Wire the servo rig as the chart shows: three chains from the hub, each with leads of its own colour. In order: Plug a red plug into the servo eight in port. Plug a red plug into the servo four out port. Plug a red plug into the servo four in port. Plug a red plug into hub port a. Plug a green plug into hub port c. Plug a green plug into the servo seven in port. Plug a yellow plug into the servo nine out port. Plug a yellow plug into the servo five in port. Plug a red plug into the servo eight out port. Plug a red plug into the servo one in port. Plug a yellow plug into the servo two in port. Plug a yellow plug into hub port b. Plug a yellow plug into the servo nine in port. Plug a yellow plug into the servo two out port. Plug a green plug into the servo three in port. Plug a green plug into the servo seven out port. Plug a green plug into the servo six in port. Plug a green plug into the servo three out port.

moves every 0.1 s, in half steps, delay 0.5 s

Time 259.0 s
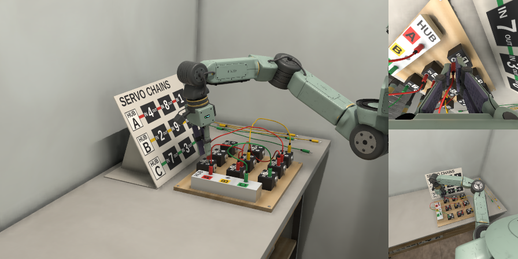C518 R512626594521597509450502587010e575571638

R502510499
R502510499
hold
hold
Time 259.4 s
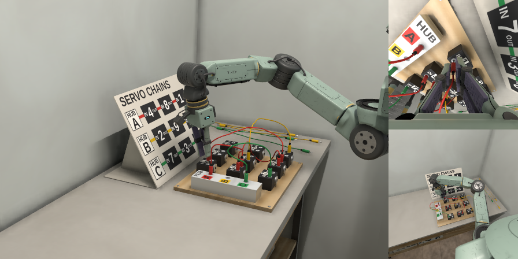C518 R512626594521597509450502587010e575571638

hold
R502510499
R502514499
R503518501
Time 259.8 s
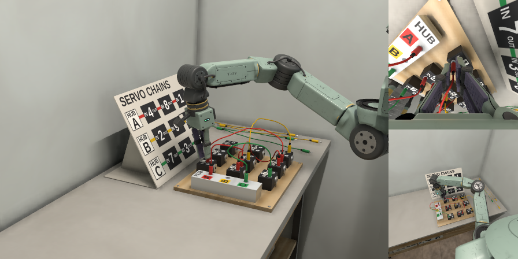C518 R512628594520597509450502587010e575572639

R503520501
R501522502
R503522501
hold
R503524501
